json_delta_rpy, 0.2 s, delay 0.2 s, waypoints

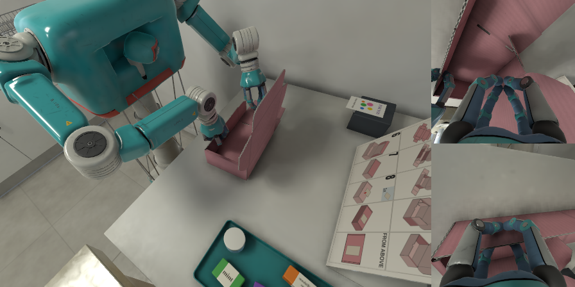R 386 19 45, 2 21 -98, 64 75 18, 3, tips 0 -8 119, 9 0 119, 0 8 119, -8 0 119. L 462 163 125, 35 -21 -91, 5 98 -21, 7, tips 0 10 123, 10 0 123, 0 -10 123, -10 0 123. Base. Camera 720 -349 605, -45 47 -76, 80 59 -11

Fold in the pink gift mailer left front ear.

{"right": {"position": {"x": -6.2, "y": -16.9, "z": 0.0}, "rotation": {"roll": -0.1, "pitch": 0.1, "yaw": 0.0}, "grip": 0.00, "thumb": {"thumb_x": 0.0, "thumb_y": 12.6, "thumb_z": -8.9}, "index": {"index_x": -23.9, "index_y": 0.0, "index_z": -18.9}, "middle": {"middle_x": 0.0, "middle_y": -22.6, "middle_z": -17.6}, "ring": {"ring_x": 22.4, "ring_y": 0.0, "ring_z": -17.6}}, "left": {"position": {"x": 0.7, "y": -0.2, "z": 0.9}, "thumb": {"thumb_x": 0.0, "thumb_y": 0.1, "thumb_z": 0.0}, "index": {"index_x": 0.3, "index_y": 0.0, "index_z": 0.2}, "middle": {"middle_x": 0.0, "middle_y": 0.1, "middle_z": 0.1}, "ring": {"ring_x": 0.5, "ring_y": 0.0, "ring_z": 0.1}}, "base": {"forward": 0.3, "left": 0.0, "turn_left": 0.0}}
